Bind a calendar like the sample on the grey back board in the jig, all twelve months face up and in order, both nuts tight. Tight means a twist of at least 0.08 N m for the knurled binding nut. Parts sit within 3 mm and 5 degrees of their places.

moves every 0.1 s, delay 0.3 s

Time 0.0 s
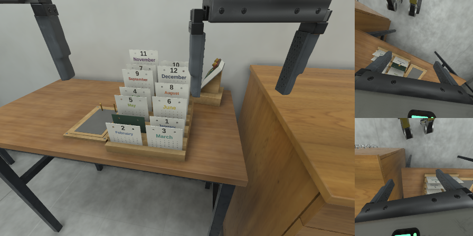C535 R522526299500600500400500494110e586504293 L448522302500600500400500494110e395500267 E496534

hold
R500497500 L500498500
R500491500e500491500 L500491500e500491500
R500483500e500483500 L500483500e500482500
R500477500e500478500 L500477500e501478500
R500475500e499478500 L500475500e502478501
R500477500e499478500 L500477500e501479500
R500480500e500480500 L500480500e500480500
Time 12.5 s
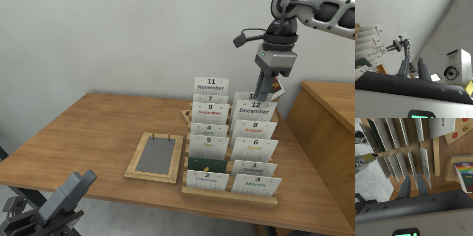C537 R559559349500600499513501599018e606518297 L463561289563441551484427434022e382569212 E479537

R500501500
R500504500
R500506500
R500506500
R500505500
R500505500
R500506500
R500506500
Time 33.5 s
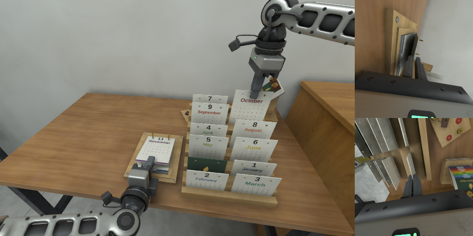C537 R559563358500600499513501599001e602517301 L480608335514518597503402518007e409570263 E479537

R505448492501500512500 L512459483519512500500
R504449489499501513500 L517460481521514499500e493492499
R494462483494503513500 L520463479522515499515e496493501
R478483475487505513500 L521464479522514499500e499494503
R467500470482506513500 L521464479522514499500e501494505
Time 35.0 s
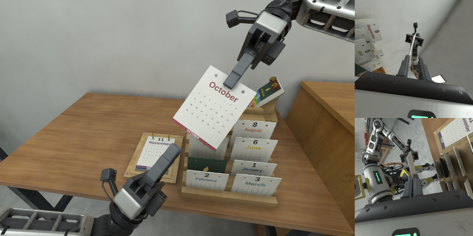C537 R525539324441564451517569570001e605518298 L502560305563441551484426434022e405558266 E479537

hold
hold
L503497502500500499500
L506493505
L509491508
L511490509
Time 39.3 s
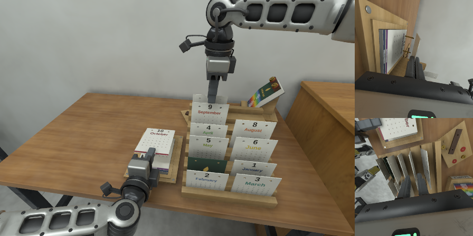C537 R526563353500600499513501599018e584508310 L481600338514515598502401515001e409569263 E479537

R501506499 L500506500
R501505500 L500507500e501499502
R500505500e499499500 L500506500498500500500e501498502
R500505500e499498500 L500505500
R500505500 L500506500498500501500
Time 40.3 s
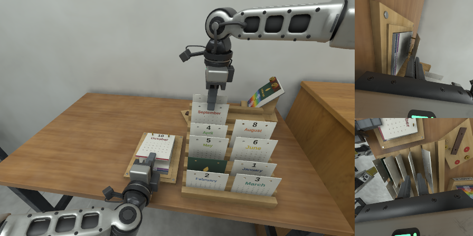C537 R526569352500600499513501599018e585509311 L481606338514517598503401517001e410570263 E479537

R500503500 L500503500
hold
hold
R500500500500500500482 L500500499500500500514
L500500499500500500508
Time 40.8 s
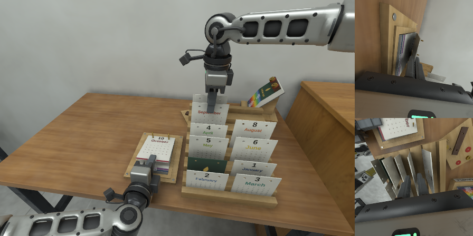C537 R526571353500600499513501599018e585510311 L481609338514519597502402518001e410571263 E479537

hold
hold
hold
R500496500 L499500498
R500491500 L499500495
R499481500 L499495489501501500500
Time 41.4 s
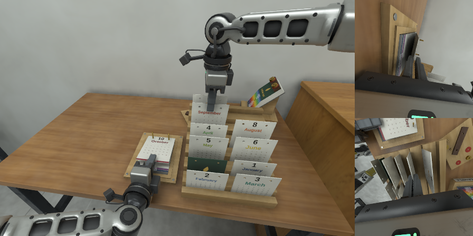C537 R526571353500600499513501599001e585510311 L481609338514519597502402518007e410571263 E479537

R499473500 L498488482503502500500
R502462499500500504500 L501476481509506500500
R506453498501500510500 L507463483516510500500
R509451496500501514500e519493485 L513458483520512499500
R507456493497502514500 L518460481521514499515
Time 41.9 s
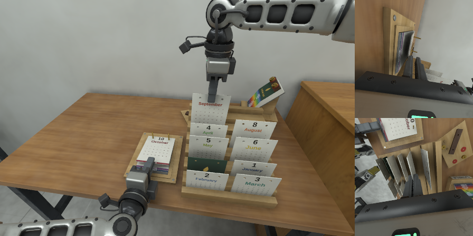C537 R526561352499600499512501599001e584508310 L481605332517515597503401515007e408571261 E479537

R501471485491504513500 L519462479522514499500e496493501
R496488477484505513500 L520463477523514499500
R495498472480506513500 L521463477523515499500
R494501470479506512500 L521463477522515499500
R492501469479506512500 L520464476522514500500e503488510
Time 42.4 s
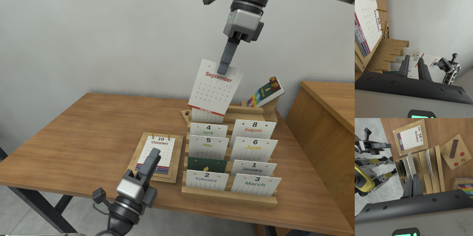C537 R528540347474596491516513598001e593505304 L489583321540478589500403476022e402567259 E479537

R492501469479507512500 L519465476522514500500e505486512
R493501470479507512500 L516472480518512499500e505489510
R493500472479506512500 L511481485512508499500e505492508
R494500478483505510500 L506490491507504500500
R496500485489504507500 L502496497
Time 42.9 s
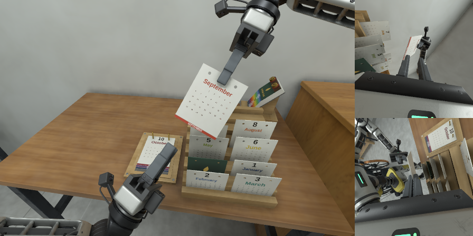C537 R525540330450577461519554582001e600513302 L500563308560446559488421440022e403562262 E479537

R498500492494502504500
hold
hold
R500500500 L502497503
L506494506
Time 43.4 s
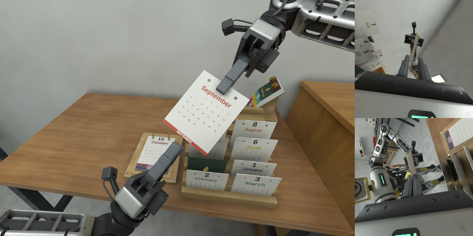C537 R522540321437559449516573566001e606520298 L502559305563441551484426434022e404560265 E479537

L509492508
L510491509
L508492507
L505495504500500500478
L502497502
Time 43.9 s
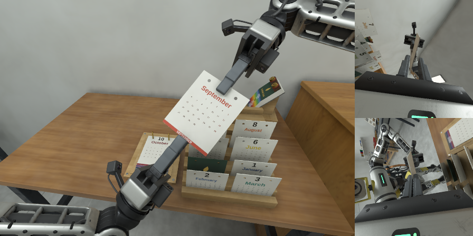C537 R522540321437559449516573566001e606520298 L505556308563441551484426434022e406559266 E479537

hold
hold
R500500500500500500517
hold
hold
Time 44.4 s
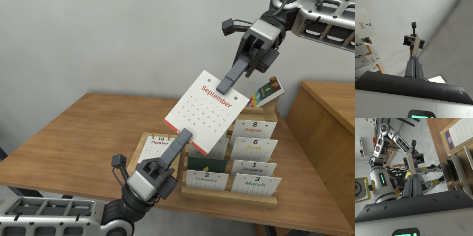C537 R522540321437559449516573566001e606520298 L507554309563441551484427434001e408558268 E479537

hold
L500501500
R504496503 L498503499499500500500
R510493507500500499500 L494507497497499500500
R517496510504498496500 L488515495493495500500e492506491
R522502512508496493500 L483523495489492500500e490511487
R525512511513494489500 L481528495484489500500e488515483
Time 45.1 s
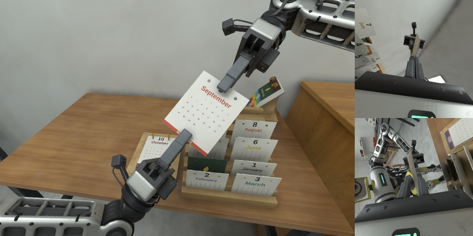C537 R523539322437559449516573566018e606520298 L507555309563441551484426434001e407559267 E479537

R526522508517492485500 L480530495481487500500
R527526506518492483500 L479531496481487500500
R527527507519492483500 L479532499481487500500
R527527509519491483500e507501492 L480531511481487500500
R527526509519491483500e507501492 L482530524481488500500
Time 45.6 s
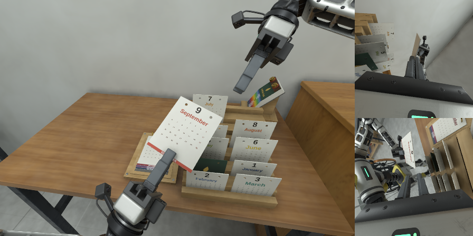C537 R535543327453577457520556580018e606518297 L498568306552457574494412453001e402565259 E479537

R527525509518492484500e508504491 L484528539481488501500
R525525510517492485500 L486526549482488501500
R520524513513494488500 L487525551483488500500e513494517
R513522515509496492500 L488525548484489500500
R507517512505498496500 L491523537487492500500
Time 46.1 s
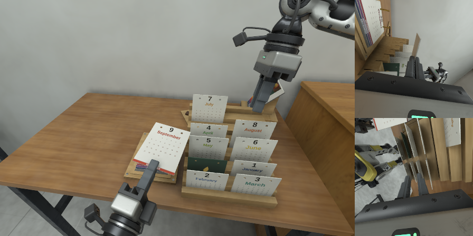C537 R550558332486598484518518597018e610519293 L487585316532488594502401487001e401570255 E479537

R503510508 L494520524491494500500
R501504504 L497514512
L499508504
R500500500 L500503500
hold
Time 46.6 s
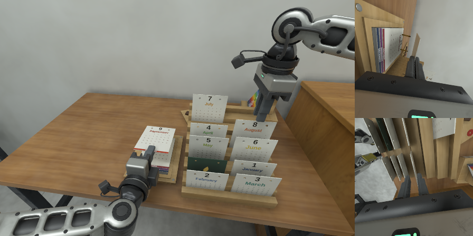C537 R557568338500600499512501599018e611522292 L481598338514514598502401514001e408569262 E479537

L501500500499500500500
hold
hold
hold
R500502500 L500502500501500500500
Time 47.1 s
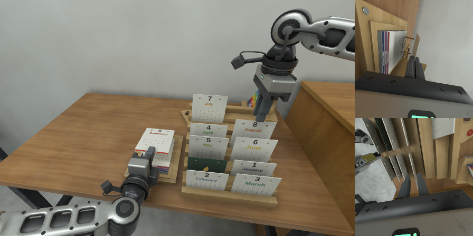C537 R557568339500600499512501599018e611522292 L481600339514515598502401515001e409570263 E479537

R499505500 L500504499
R499506500 L500505499
R500505500 L500505500
R501506500 L501505500
R500506500 L500505500
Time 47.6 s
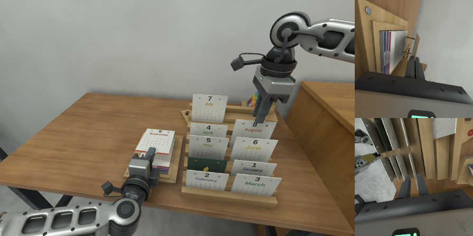C537 R557570339500600499512501599018e611522292 L481601339514515598502401514001e409570262 E479537

R500506500 L500505500
R500505500 L499506500499500500500
R500505499 L500506500
R500505499 L500505500499500500500
R500505500 L501505500499500500500
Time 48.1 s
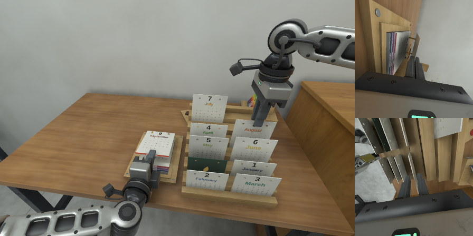C537 R557573339500600499512501599018e612523292 L481604339514515598502401515001e410572262 E479537

R500505500 L500506500498500500500
R500506500 L500506500
R500505500 L500506500499500501500
R500503500
hold
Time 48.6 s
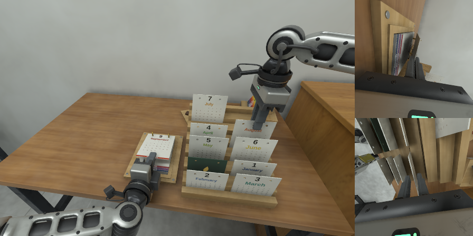C537 R557576338500600499512501599018e612524292 L481607339514517598502402517001e410572262 E479537

hold
hold
R500500500500500500482 L500500500500500500514
L500500500500500500508
hold
hold
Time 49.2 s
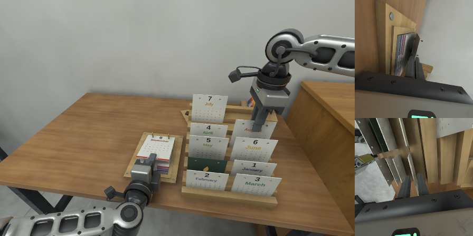C537 R557577338500600499512501599018e612525292 L481608339514518597503402518001e411573262 E479537

R500497500 L500500498
R500492500 L499500495
R500483500 L498496490501500500500
R499474500 L497490484503502500500
R501464498500500502500 L500479481508505499500
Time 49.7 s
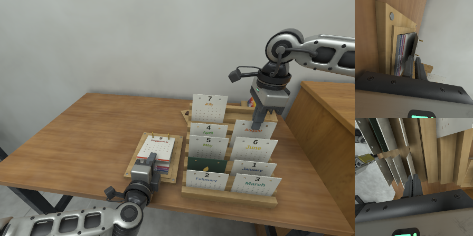C537 R557577338500600499512501599001e612524292 L481608339514518597503402518007e411573262 E479537

R504454496501500507500 L505465482514509499500
R505449493500501512500 L512458482519512500500
R503448491499501513500 L518459480521514500500e492492498
R493458489494502513500 L520461478522514499515e495493501
R479476488487505513500e495489504 L520462477522514499500e497494502
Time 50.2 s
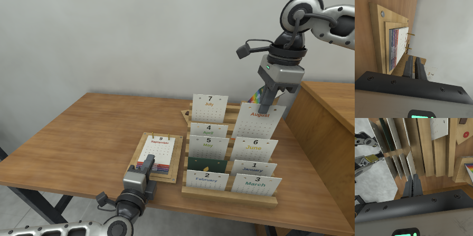C537 R557560338495600500512501599001e613522291 L482599331521506598503400506007e405571258 E479537

R469490487482506513500e492489508 L520463476522514499500e499493504
R463497486479507512500 L520463476522515499500
R461500486478507512500 L521464476522515499500
R461499486478507513500 L520465475522514499500
R461499486479507513500 L517470477519512500500
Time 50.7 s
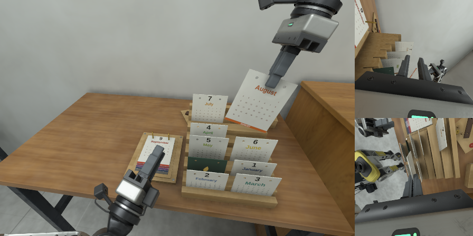C537 R550541331469594485517521596001e612518291 L492577318545468583498406465022e402567258 E479537

R462499486479507513500 L512479483514509500500e504489509
R467499488481506511500 L506488491508505500500e504492507
R477499492487504508500 L503496496503502500500
R487500496492503505500 L501499499
R495500498
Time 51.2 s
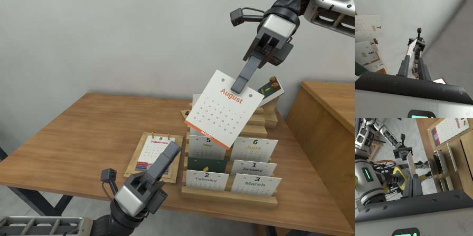C537 R529541323445571455519562576001e607518297 L502560306562442554485425436022e403562263 E479537

hold
hold
L503497503
L506494506500500499500
R500500500 L509492508
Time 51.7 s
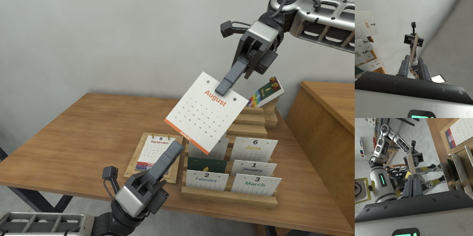C537 R522541321438559449517574566001e606520298 L502559305563441551484426434022e404561263 E479537

L510491509
L509492508
L506495505499500500478
L503497502
L500499501500500500500
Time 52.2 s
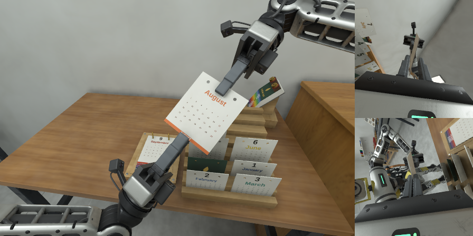C537 R522541321438559449516574566001e606520298 L506556308562440551483427434022e407561266 E479537

hold
R500500500500500500517
hold
hold
hold
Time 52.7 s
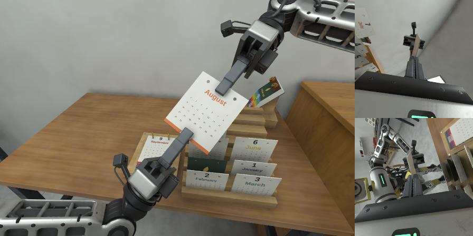C537 R522540321438559449517574566001e606520298 L508554310562441551483426434001e408561267 E479537

hold
R504496503 L498503498499499500500
R508493508501499500500 L494507497497498500500
R510494515504498497500 L488515496493496500500e492506491
R511498521508496493500e488487508 L484523495489492500500e490510487
R507507526513494489500e482483511 L481528495484489500500e489515482
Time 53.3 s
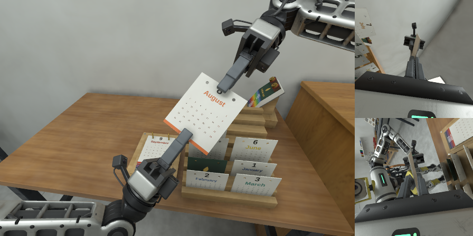C537 R523539322438559449516573566018e606520298 L507555309562441553484425435001e407561266 E479537

R502516529517493485500 L480531496481488501500e489517480
R500520530519492483500 L479533497480487501500e491516481
R500521530519491483500 L479533500481487500500e494514484
R500520530519491483500 L480531512481487500500
R500519531519492483500 L482530526481487500500
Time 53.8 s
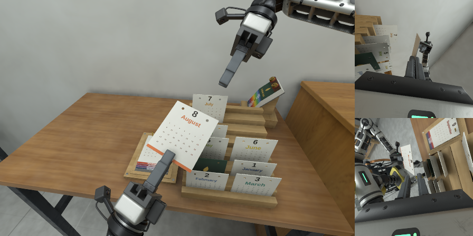C537 R527542336456580459521553582018e598513303 L497569307550460577495410456001e402567258 E479537

R500519532519492484500 L484528540482488501500
R500518531518492485500 L486526549482488501500
R500519529514494488500 L486526552482489500500e513493517
R500519525510496492500 L487524548484490500500e514486522
R501515518 L490523537488492501500e514486521
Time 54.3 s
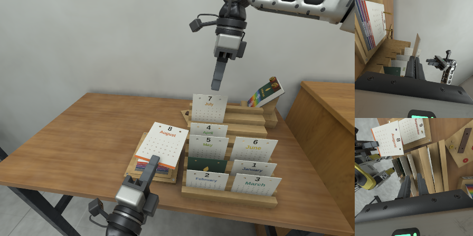C537 R527553353489599487517515597018e586507309 L487586321529491595502400490001e402572255 E479537

R502510510 L494520525492494501500e511493514
R501505504 L497514512495497500500
L499508503
L499504500
R500500500 L500501500
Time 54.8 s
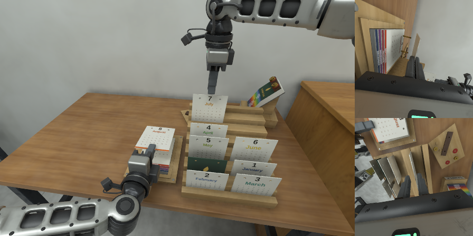C537 R527561362500600498513502599018e579507313 L481598341514514598502401514001e409568264 E479537

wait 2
L500500500
R500502500 L501502499
R500504500 L501504498
R500506500 L500505499
R500506499 L500505500
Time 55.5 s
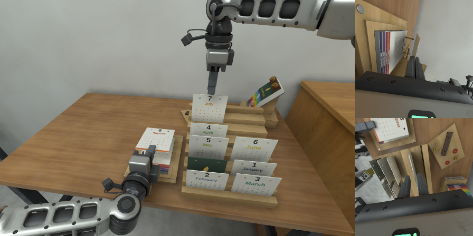C537 R527561363499600499513501599018e579508313 L481600341514515598502401515001e409568264 E479537

R500505499 L500506500
R501505500 L500505499
R500505500 L500505499
R500506500 L501505500
R500506500 L500506500499500500500
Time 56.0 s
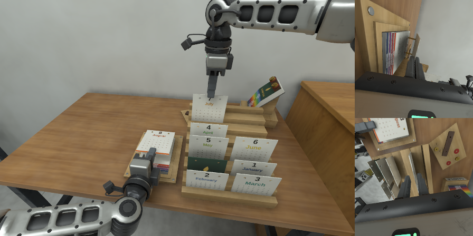C537 R527564362499600498513502599018e579509313 L481603340514515598502401515001e410570264 E479537

R501506500 L500507500498500500500
R500505500 L500506500
R500505500 L500506500499500500500
R500505500 L500506500
R500505500e499498500 L500505500499500500500
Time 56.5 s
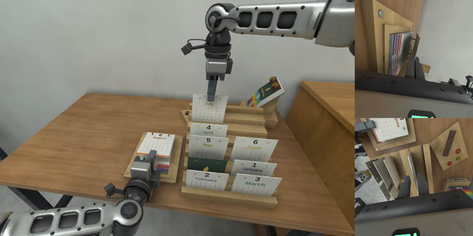C537 R528567362500600498513502599018e580510313 L481606340514516598502401516001e411571263 E479537

hold
L500501500
hold
R500500500
R500500500500500500482 L500499500499500500515
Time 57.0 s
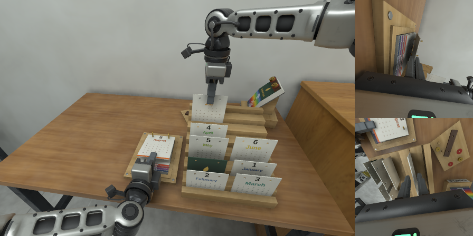C537 R527569362500600498513502599018e580510313 L482608341514517598502401517001e411572263 E479537

L500499500499500500508
hold
hold
R500499500 L499500499
R500495500 L499500497
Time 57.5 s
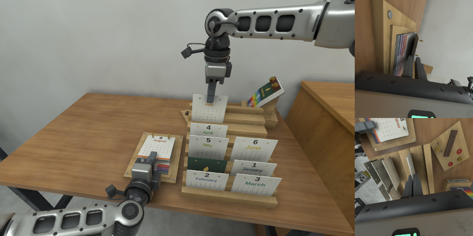C537 R527569362499600498513502599001e580510313 L482608340514518597502402518007e411572263 E479537

R500488500 L499499493501500500500
R500478500 L499494487502501500500
R500470500500500501500 L499486481505503500500
R503462499501500507500 L502471481511507500500
R506459496501500514500 L509459482517511500500
R506466488496502516500 L516457481520513500500
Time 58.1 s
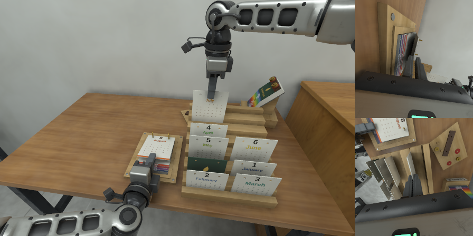C537 R527564362499600498513502599001e579508313 L481607337514517598502401516007e410572262 E479537

R502476479491504515500 L520460478521514499515e494493499
R496486471486506514500 L520462477522514499500e497493502
R493494465482506512500 L520463476523514499500e498493503
R492498462480506511500 L521463475522515499500e500492505
R491497461480506511500 L521463475522515499500e501490507
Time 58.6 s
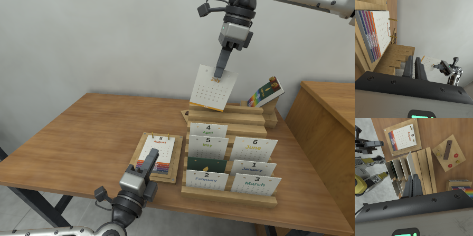C537 R529546357477597494515510598001e588507308 L487587326534487593502401485018e403568259 E479537

R492497462480506511500 L521464474522514500500e503489509
R492497463480506511500 L519466475521513500500e504488510
R492496464480506511500 L515474480516511499500e504490509
R492495467482506511500 L509483487511507499500e504493507
R494497475486504508500 L504491494506503500500
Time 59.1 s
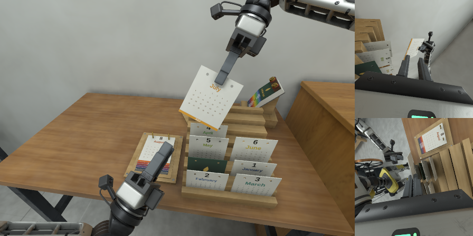C537 R525543337454582466520547586001e598513304 L498567312556452567492416447022e403563262 E479537

R497498483491502505500
R498499492495501503500 L500500500
hold
hold
L503497503
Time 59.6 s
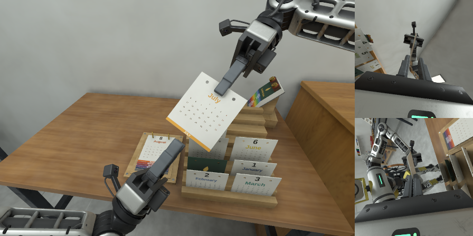C537 R521541321438561450516572567001e606520299 L503558306562441551484427434022e405560265 E479537

L507494505
L509491508
L510490510
L509492508499500500500
L506495505499500500478
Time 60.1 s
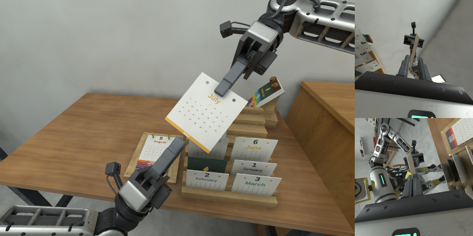C537 R521541321438559449516574566001e606520298 L504557307562441551484427434022e406560266 E479537

L503498502
L501499500
hold
R500500500500500500517 L500500500
hold
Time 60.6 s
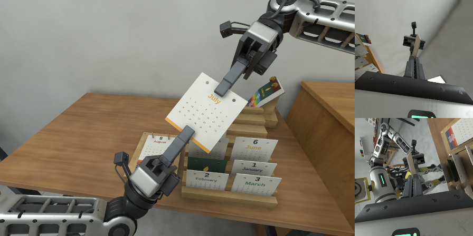C537 R521541321438559449516574566001e606520298 L508553310562441551484426434001e408559268 E479537

hold
hold
R500499500
R504496503 L497503498499499500500
R509494506501500499500 L493508496498498500500
R516497508504498497500 L488516495493495500500e492507491
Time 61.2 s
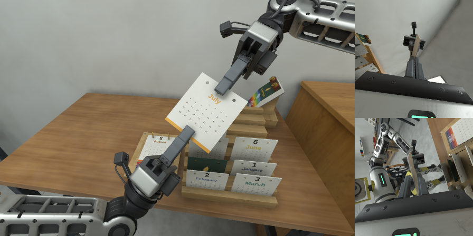C537 R521541321438559449516574566018e606520298 L508553310562441551484426434001e408559268 E479537

R523503508508496493500 L483524495488492500500e490511487
R526516505513494489500 L480529495484490500500e489516482
R526529501517493485500 L479531497481488500500e489518480
R526533498519492483500 L478533498480487500500e492516482
R526533498519491483500 L478533502480486500500
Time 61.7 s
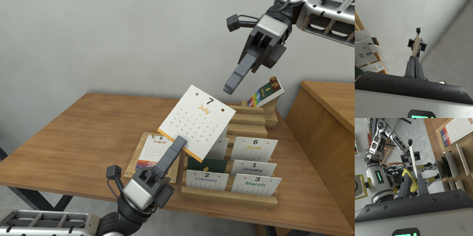C537 R528540324443566451518568571018e606519298 L503560308558447562489420442001e405562264 E479537

R527533499519491483500 L480532513481487500500
R527533500518492483500 L483530527482488500500
R526532501518492484500 L485528541482488501500
R525530502517492485500 L487526550482488501500e511496514
R520527507514494488500 L487526552483488500500e514494517
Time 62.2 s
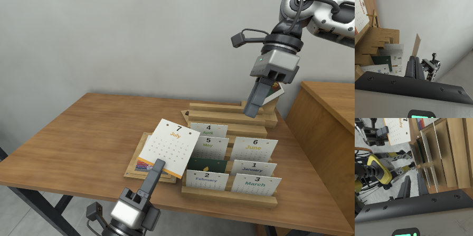C537 R543557324473592473521533592018e611522293 L491578310540476589499404474001e401570255 E479537

R514524511509496492500 L488525549484489500500
R507518511504498496500 L490523538487492500500
R503510508 L493519525491495500500
R501504504 L497513513
R500501501 L499508504499499500500
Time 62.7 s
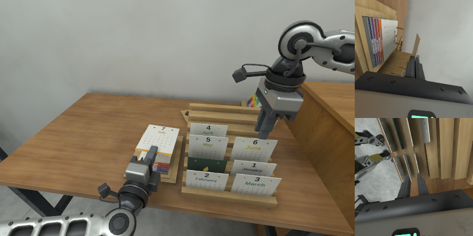C537 R555573326499600498513502599018e615527288 L484594335518507598502400507001e407570261 E479537

hold
L500501500
R500500500
hold
hold
